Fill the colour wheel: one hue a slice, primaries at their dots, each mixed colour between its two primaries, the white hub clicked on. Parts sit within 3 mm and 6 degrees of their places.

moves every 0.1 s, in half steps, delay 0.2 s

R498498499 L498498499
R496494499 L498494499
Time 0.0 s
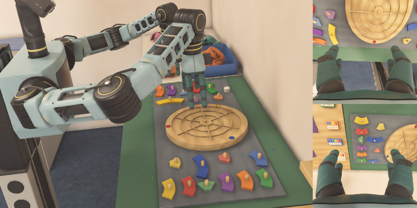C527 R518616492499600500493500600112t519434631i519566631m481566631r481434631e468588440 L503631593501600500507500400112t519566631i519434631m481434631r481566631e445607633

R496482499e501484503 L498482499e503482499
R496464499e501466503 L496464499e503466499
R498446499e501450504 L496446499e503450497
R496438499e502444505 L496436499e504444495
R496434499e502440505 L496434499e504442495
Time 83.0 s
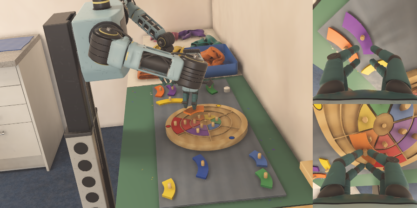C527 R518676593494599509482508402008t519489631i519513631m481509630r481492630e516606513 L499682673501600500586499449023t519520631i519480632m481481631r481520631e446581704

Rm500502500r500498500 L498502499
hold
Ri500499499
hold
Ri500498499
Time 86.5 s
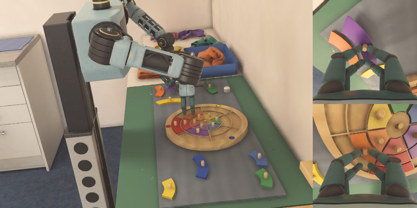C527 R517684597503600499492499400017t519484632i519518631m481515631r481486630e515608524 L500683675501600501588499453007t519511630i519488631m481494628r481507629e446581704

hold
Rm500501500r500499500 Li500507498m500499500r500501500
Lt500497499i500505498r500502500
Lt500498499i500504498m500498501r500503501
R496498492t500498499i500501500m500502500r500498500 L498494493500502500500m500497501
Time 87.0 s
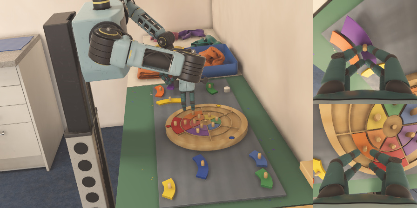C527 R517679597503600499492499400020t519482632i519518631m481517631r481483631e516605523 L500682675501600501588500453008t519512631i519488631m481493629r481507629e446580704

R491494474500506500500 L499480477500510500500m500498501
R485492447500512500500r500498500 L502464453498522499500t500497499i500506498m500500499r500499500
R480492416500520500500i500501500 L507458418497538501500t500495499i500507498m500503499r500497499
R475492392500526500500 L510460388497552501500t500495498i500508497m500504498r500496498
R468492373500532500500 L511468363496564501500
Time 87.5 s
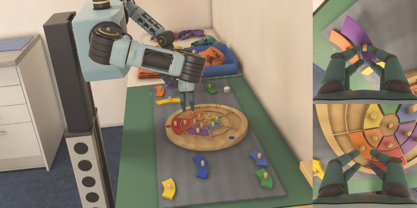C527 R516678594503600498489499401022t519481631i519519631m481519631r481481631e516605520 L500680672501600500586499449008t519512631i519488631m481491630r481510630e446580704

R464494359500536500500 L511478349496572501500m500501499r500499499
R462494354499538502500 L509488342494578500500t500497499i500507497m500500501r500501500e598580476
R460496352501538503500 L510494340494580498500
R463498350499536502500 L513498338494582498500t500495499i500508497m500501500r500499500
R463500348499536502500 L515500337492582498500m500502499
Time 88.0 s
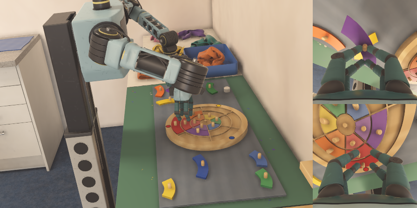C527 R511677569503600499468500405023t519480631i519520631m481519631r481481631e513603495 L502674646499600497556498417008t519512631i519488631m481493628r481508629e457591702

R463500348499536502500 L516500335492580498500m500501499
R463502348499536502500 L516498335493580496500t500496498i500506498m500499500r500500501
R463502350499536502500 L518498334493580496500t500497499i500505499m500498501r500501501
R463504350499536502500 L520498334491580495500t500498499i500504499m500497501r500502501
R464506353499534502500 L521500337491580495500i500504499r500503501
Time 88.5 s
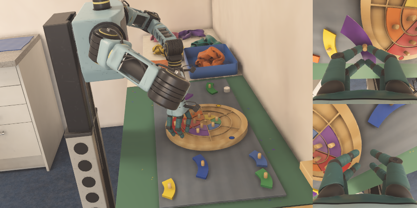C527 R504677539502600500445501416023t519480631i519520631m481519631r481481631e495598467 L506674613498600494502494400008t519512631i519488631m481493629r481508629e482608687

R464506353499534502500 L523500339489580495500t500499500i500503499m500497501
R457508357499534502500 L523502339490580493500r500503501
R450510363499532502500 L522502341490578493500
R447520381498530499500 L524506355490570493500
R449528400498524499500 L522508377491560495500i500502499m500499500
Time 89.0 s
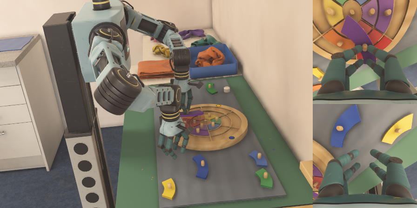C527 R497678509501600500426501432023t519480631i519520631m481519631r481481631e464587450 L510675579495599491448490415009t519513632i519487632m481490630r481511630e501615660

R461534429498518499500e445480502 L518512407491546495500r500501500e511496430
R472532454497512501500 L513512437493532496500e506496439
R486520477 L507508464
hold
R496502499500502500500 Lt500498499i500503499r500499500
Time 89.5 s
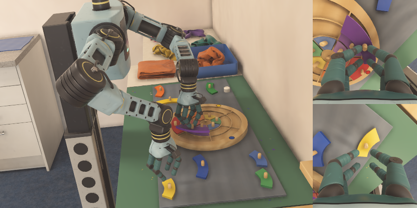C527 R489684489501600500416501445023t519480631i519520631m481519631r481481631e446579449 L515677555494599488418488444009t519512632i519487631m481489630r481512631e507615637

L499500502i500504499m500501500
L499500502498500499500
Lt500498499i500505498r500499499
Lm500501500r500499499
hold
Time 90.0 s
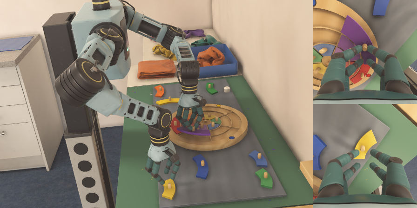C527 R488685488501600499415500447023t519480631i519520631m481519631r481481631e446579449 L515677553495599487416489447009t519512631i519487631m481489630r481512631e507615635

Lt500497499m500501500r500499500
Lt500496498i500506498m500503499r500498499
R498498506 L498500506t500495498r500497499
hold
Li500507497m500502499
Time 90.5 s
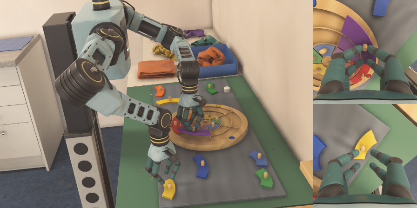C527 R488685488500600499415500447023t519480631i519520631m481519631r481481631e446579449 L515677553495599487416488447008t519512631i519488631m481490630r481510630e507615635

hold
L497498503
Lt500496499
hold
R501504504 L497506501502500501500
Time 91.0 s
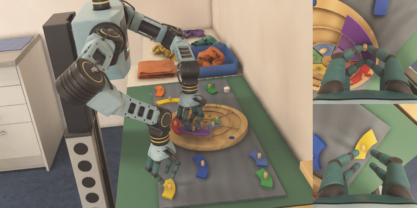C527 R488685488500600499415500447023t519480631i519520631m481519631r481481631e446579449 L515677553495599487416488447008t519512631i519488631m481493629r481508629e507615636

R505514506 L497522501503498503500
R506524506 L497532501i500506498
R503532505 L497532501501498503500i500505498m500499500
R501528504 L499524504t500497499r500501501
R499520504 L500514506
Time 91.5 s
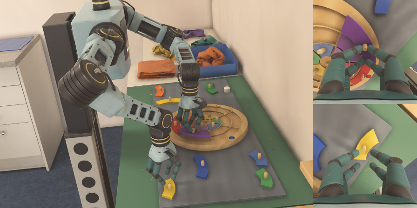C527 R489687489500600499415500447023t519480631i519520631m481519631r481481631e448581449 L515680554493599488417488446008t519512631i519488631m481493629r481508629e506615635

Rt500504500i500494500m500494500r500505500 L501508511m500499501
L503504511i500505499
R499500502t500504500r500505500 L501502509505500497500
Rt500504500i500496500m500496500r500505500 L499502502513500492500m500499500r500501500
Rt500504500 L497502497523500488500t500498499i500504498m500499500
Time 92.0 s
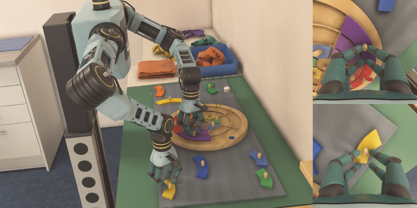C527 R489691489500600499415500447017t519483631i519516631m481516631r481483631e452583448 L516684555493599488417488446008t519512631i519488631m481491630r481509630e506617635

R500498500t500504499i500491497m500492497r500507498 L494502494526500485500m500498500r500502500
R500494500t500509497i500484493m500484493r500515494 L494502494521500488500i500503499
R499486502t500509496i500483493m500484493r500514493 L495504496t500497499i500504498m500501500r500499500
R497474503i500487495m500490496r500509496 L496504499503500497500t500499500i500502499m500501500r500499500
R497460503t500507498i500489496m500494498r500506498 Lt500501500i500501500
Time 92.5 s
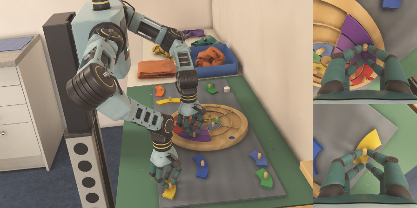C527 R489691489500600499415500447008t519487631i519511631m481507629r481492629e452583448 L515684554500600501417500445009t519512631i519487631m481490630r481511630e506615628

R497456503t500505498i500490496m500495498r500505498 L497496501t500502500i500498500m500498500r500502500
R497460501i500491496m500496498r500504498 L497490501t500504500i500496500m500495500r500505500
R497470501t500504499i500493497m500497499r500503499 L498476499t500504500i500496500
Rt500503499i500494498m500498499r500502499 L500462500m500496500r500504500
Rr500501499 L500460500i500498500m500497501r500503501
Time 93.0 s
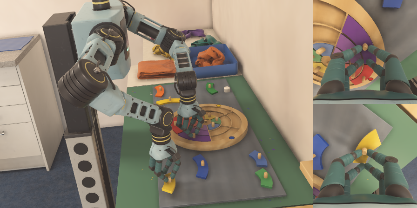C527 R489684489501600499415500447007t519487630i519511631m481505629r481493629e447580449 L515684554501600503417502445012t519514631i519486631m481489630r481511630e506615627

Ri500495498m500499500 L499470502m500497501r500503501
Rt500503499r500501500
hold
L497498501
Ri500495498 Lm500499500
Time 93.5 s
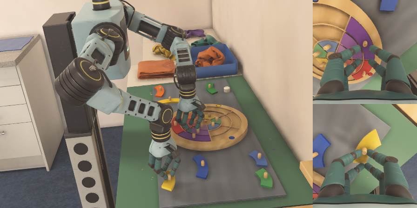C527 R489682489500600499415500447008t519487631i519511631m481506629r481492629e446579449 L515679554501600502417502445019t519517631i519482631m481484631r481516631e508613628

R501496504i500496499m500500499r500501500 L498498506t500502500i500498500m500497500r500503500
R510482516500494500500t500502500m500501500r500500499 L492496527
R522468532501490498500i500497499 L485492554r500502500
R537460556503482499500r500499500 L479490588499500502500
R549460578503476497500t500502499 L473490615
R555468601503470497500t500501499i500498499m500501501r500499501 L469494635499500502500e484496631
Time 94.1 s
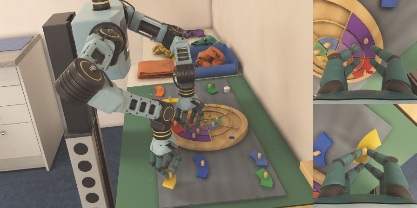C527 R491680491501600500417500445009t519487631i519511631m481507630r481492630e446579449 L515678557501600502417502445022t519519631i519481631m481481631r481519631e508612631

R556476616503466497500r500499501 L463496646e471494640
R553484625503464497500 L459498653499502502500
R551490631506464495500t500503499i500496498m500499499r500501499e643542538 L456498656
R550492635506462495500i500495498m500498499r500502499 L456498656
R550496635504462495500t500504499m500497499r500503499 L458500656
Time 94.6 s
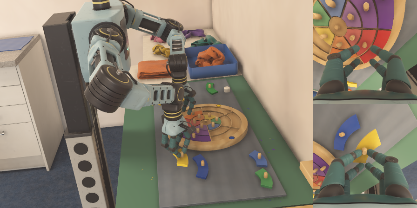C527 R502674510502600502430503429009t519486631i519512631m481508630r481490630e465586450 L509677582501600501416502445023t519519631i519481631m481481631r481519631e505611657

R550498635504462495500i500494498m500497499r500503499 L460500657
R552500636504462493500r500503499 L460502655
R552500636506462494500r500502499 L458502655499502502500
R553502634506460494500t500503499i500495499m500499500r500501500e597522606 L458502656
R553502634506460494500t500502499i500496499e587516611 L456500660
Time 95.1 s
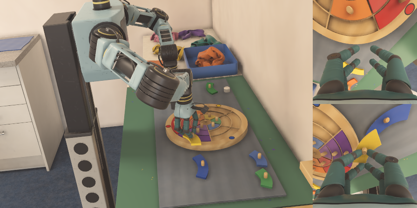C527 R512674537504600505451506413008t519487631i519511631m481506630r481492630e494594464 L501677614501600501416501446023t519519631i519481631m481481631r481519631e487603686

R553502632505460491500m500501500r500499500 L456500662
R554500630505462491500i500497499r500499500 L456500662
R556500629505462491500t500501500m500501500 L456504662500500500500
R558500629505460491500t500502500 L455506658
R559504627505460491500t500503499i500495498m500499499r500501499 L457512652
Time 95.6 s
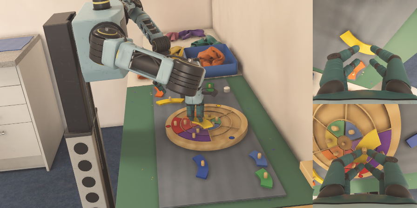C527 R523675564506599509477510403008t519487631i519511631m481507630r481491630e511598487 L493677647500600499415500447023t519519631i519481631m481481631r481519631e455588703

R554508617505464491500m500499500r500501500 L462520635
R548514601505470491500i500496499 L471530613502502501500e452478491
R538518575504476493500t500502499 L481532582
R526518550504484495500 L487530555
R515512526 L491522529
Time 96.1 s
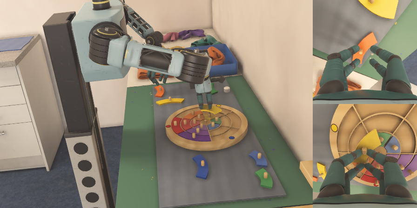C527 R535676590507599512503512401008t519487631i519511631m481507630r481491630e518601510 L485681676500600499415500447023t519519631i519481631m481481631r481519631e433576702

Ri500497499m500501500r500499500
hold
R501500496501498498500
Rt500502500
R499500497501500498500i500495499m500499500r500501500
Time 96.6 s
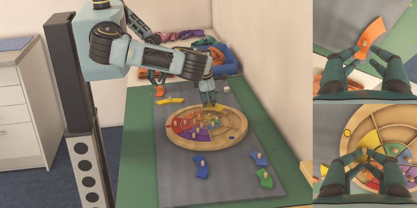C527 R538678597508599514511513401008t519487631i519512632m481507630r481491630e518602517 L483685683500600499415500447023t519519631i519481631m481481631r481519631e432576702

Rt500503499i500495498m500498499r500502499
Rm500499500r500501500
Rt500502499i500497498
Ri500497499m500501501r500499501
Rt500501500i500498499
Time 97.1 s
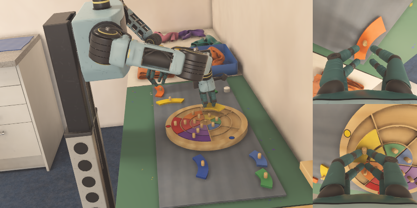C527 R538678597509599514511513402008t519487631i519511632m481507630r481492630e517602517 L483685683500600499415500447023t519519631i519481631m481481631r481519631e432576702

R498498493 L499498496
Rm500501500r500499500
hold
L497498495
hold
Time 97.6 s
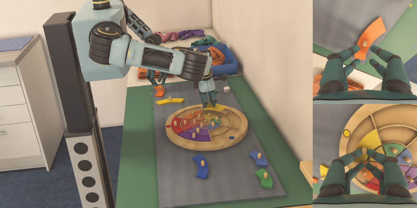C527 R538678596509599514511513402009t519487631i519512632m481508631r481490631e518602517 L483685683500600499415500447023t519519631i519481631m481481631r481519631e432576702

hold
hold
R496514499499498502500 L499510497
R496526499499496502500 L499522497
R494532498m500501500 L499530497
R496526499 L499528497
